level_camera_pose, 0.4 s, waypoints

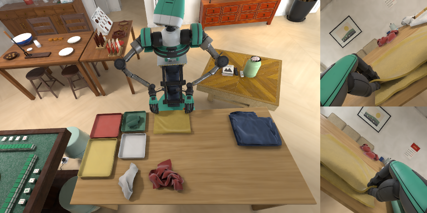R -127 1074 778, 8 83 -55, 10 -56 -82, 0, tips 13 38 125, 21 51 126, 4 49 127, -13 47 122, -27 49 109. L 122 1074 763, -8 83 -55, 12 56 82, 0, tips 15 -36 125, 21 -50 126, 4 -49 126, -13 -47 122, -28 -49 109. Base. Camera 1108, -7 79 61, 100 9 0
R468769445508583445510444418000t500500500i500500500m500500500r500500500l500500500 L530769441492583445512556582000t500500500i500500500m500500500r500500500l500500500 B500500500

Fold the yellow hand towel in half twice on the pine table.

R468769446507583444510444418000t504526490i499487495m501492496 L531768443492582444511557581001t502475490i498513495m500506497
